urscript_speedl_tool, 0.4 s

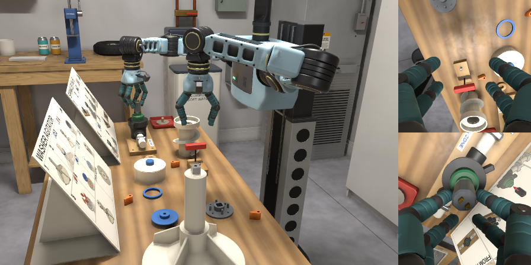R -246 411 1347, 0 100 0, -63 0 -77, 26, tips 19 -22 131, 19 21 131, -19 18 131, -19 -16 131. L 3 339 967, 0 100 1, -100 0 -2, 59, tips 19 38 131, 19 -38 131, -19 -38 131, -19 38 131. Base. Camera 568, 1 37 93, 100 -2 0

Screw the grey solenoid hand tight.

speedl(in_tool([0.000, 0.000, 0.000, 0.00, 0.00, 0.00]), a=5) # right
rq_move(192) # right
set_thumb([0.000, 0.000, 0.000]) # right
set_index([0.000, 0.005, 0.000]) # right
set_middle([0.000, -0.011, 0.000]) # right
set_ring([0.000, 0.014, 0.000]) # right
speedl(in_tool([0.000, 0.000, 0.000, 0.00, 0.00, 0.00]), a=5) # left
rq_move(119) # left
set_thumb([0.000, 0.000, 0.000]) # left
set_index([0.000, 0.000, 0.000]) # left
set_middle([0.000, 0.000, 0.000]) # left
set_ring([0.000, 0.000, 0.000]) # left
set_base([0.000, 0.000, 0.000])
